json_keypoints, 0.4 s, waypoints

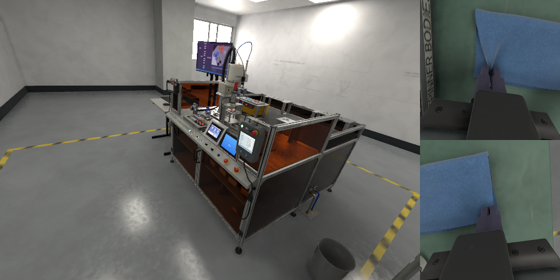R 601 -148 122, 26 -1 -96, -5 -100 0, 3. L 605 44 124, 26 -1 -96, -5 -100 0, 7. Base. Camera -187 -1099 777, -73 53 -44, 54 83 10
{"right": {"points": [569.0, -146.4, 237.8, 601.2, -136.5, 122.0, 600.1, -159.4, 122.1]}, "left": {"points": [573.8, 44.9, 239.4, 604.8, 30.1, 123.6, 606.1, 57.6, 123.7]}, "base": [0.0, 0.0, 0.000]}

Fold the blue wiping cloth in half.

{"right": {"points": [569.1, -146.5, 236.8, 601.4, -129.1, 120.9, 599.5, -167.0, 120.9]}, "left": {"points": [574.9, 44.9, 239.5, 604.9, 28.9, 123.5, 606.3, 58.4, 123.5]}, "base": [0.0, 0.1, 0.000]}
